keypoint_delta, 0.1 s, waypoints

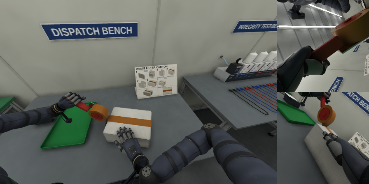R -66 580 185, -21 92 34, -48 -40 78, 30, tips 55 104 74, 27 144 97, 4 154 102, -18 145 98, -40 123 85. L -334 380 415, 60 -21 77, -61 50 61, 0, tips 36 -60 104, 20 -34 72, 6 -33 71, -9 -30 67, -20 -30 65. Base. Head 7 41. Camera 1411, 0 66 75, 100 0 0

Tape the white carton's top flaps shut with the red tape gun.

R500508504498497499513512477t501500499i500494506m501488512r501495506l500500500 L541457494506522499509528498t499497499i500490480m499491485r498488481l497489482 B500500500 E503500
